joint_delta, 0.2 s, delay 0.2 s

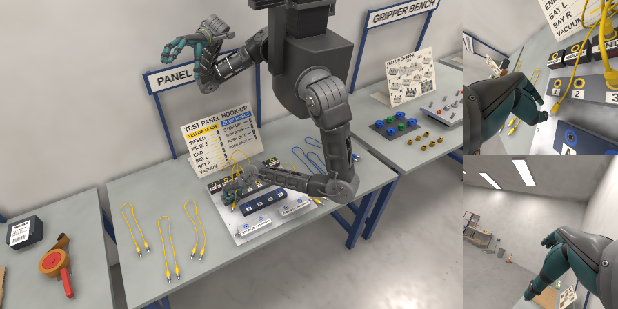R joints 58 12 -35 133 27 -82 47, 439 58 736, 47 60 -65, 63 28 72, 96, tips 15 -12 123, 21 106 124, 4 106 125, -13 107 122. L joints -12 26 -43 109 -17 -51 19, 351 105 74, 16 24 -96, -83 56 0, 7, tips 15 -31 124, 16 -63 125, 7 -43 74, -10 -40 66. Torso joints 568. Base. Camera 481 895 1109, -14 -72 -68, -96 27 -9

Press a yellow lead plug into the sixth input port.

L492467504462460512532501t500501500i500499500m500500501r500500500 B500500500
